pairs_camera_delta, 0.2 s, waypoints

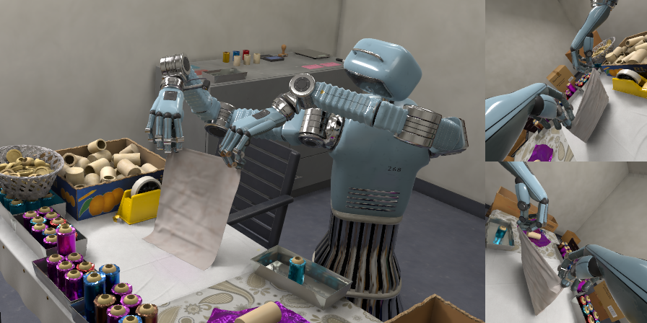R -187 -40 1602, -6 94 34, -2 34 -94, 0, tips 16 86 122, 27 90 128, 7 93 129, -11 91 123, -28 93 106. L -13 -1 1531, -8 93 35, 92 -7 39, 0, tips 15 -80 123, 25 -90 128, 6 -91 128, -11 -91 123, -28 -93 106. Camera 807, 6 -93 -36

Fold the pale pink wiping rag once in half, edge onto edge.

R: position x=+4 y=-39 z=-12 rotation rx=+1.0 ry=-8.4 rz=-3.1 thumb thumb_x=+3 thumb_y=+18 thumb_z=-8 index index_x=-7 index_y=-14 index_z=-6 middle middle_x=-1 middle_y=-11 middle_z=-5 ring ring_x=+0 ring_y=+0 ring_z=+0 little little_x=+0 little_y=+1 little_z=+0 | L: position x=+12 y=-44 z=+0 rotation rx=+0.3 ry=+2.3 rz=+1.0 thumb thumb_x=+3 thumb_y=-17 thumb_z=-6 index index_x=-4 index_y=+13 index_z=-5 middle middle_x=+0 middle_y=+9 middle_z=-4 ring ring_x=+0 ring_y=+0 ring_z=+0 little little_x=+0 little_y=-1 little_z=+0
